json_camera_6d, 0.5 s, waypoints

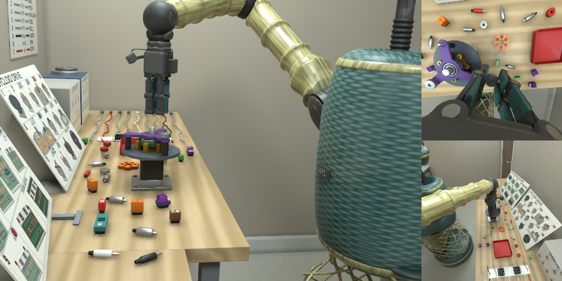R -145 -90 1172, -6 97 23, 21 -21 95, 22. Camera 375, 5 -97 -23
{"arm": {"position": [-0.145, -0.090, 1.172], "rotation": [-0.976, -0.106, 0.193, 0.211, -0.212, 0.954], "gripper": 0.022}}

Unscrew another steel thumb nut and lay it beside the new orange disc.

{"arm": {"position": [-0.191, -0.020, 1.278], "rotation": [-0.301, -0.242, 0.922, 0.951, -0.011, 0.308], "gripper": 0.020}}
